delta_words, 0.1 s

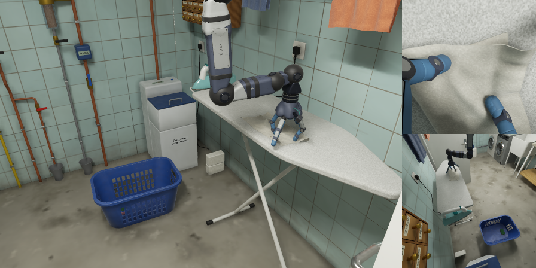R 329 571 1047, 1 100 0, -79 1 61, 61, tips 0 -38 147, 114 0 129, 1 39 146, -114 0 129. Base. Camera 1466, -1 47 88, 100 2 0

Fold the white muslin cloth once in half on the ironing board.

R right 8 up 6 away 1 tipaway 1 tipright 1 open 1t500499500i500500500m498499501r500500500 B500500500
